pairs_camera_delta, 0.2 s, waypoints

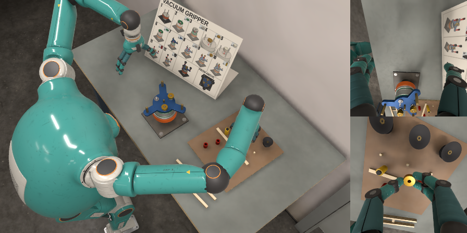R 268 80 1357, 1 51 86, 85 45 -27, 17, tips 0 -18 145, 12 16 146, -12 16 147. L -163 -230 1439, 0 51 86, 82 -49 30, 126, tips 0 84 140, 12 -83 141, -12 -83 141. Base. Camera 1284, 0 -51 -86

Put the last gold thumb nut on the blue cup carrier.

R: position x=-10 y=-5 z=-7 rotation rx=+0.0 ry=-1.8 rz=-3.0 grip=-15 thumb thumb_x=+0 thumb_y=+10 thumb_z=-4 index index_x=+0 index_y=-8 index_z=-3 middle middle_x=+0 middle_y=-9 middle_z=-3 | L: thumb thumb_x=+0 thumb_y=+1 thumb_z=+0 index index_x=+0 index_y=+1 index_z=+0 middle middle_x=+0 middle_y=+0 middle_z=+0 | base forward=+0 left=+0 turn_left=+0.0
